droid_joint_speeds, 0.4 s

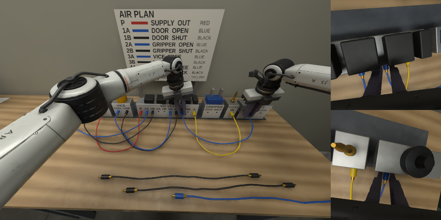R joints 106 52 -115 76 -90 76 -157, 573 -435 57, 16 -17 -97, -1 -98 18, 19. L joints 92 -7 -92 41 -80 78 -135, 583 -89 62, 5 -24 -97, -3 -97 24, 19. Torso joints 327. Base. Head 0 41. Camera 154 0 454, 75 0 -66, 0 -100 0

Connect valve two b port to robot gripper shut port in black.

[0.13, 0.05, 0.03, 0.14, 0.01, 0.16, 0.14, 0.85, 0.11, 0.16, 0.02, 0.30, 0.01, 0.05, 0.24, 0.85, 0.000, 0.000, 0.000, 0.000, 0.00, 0.00]
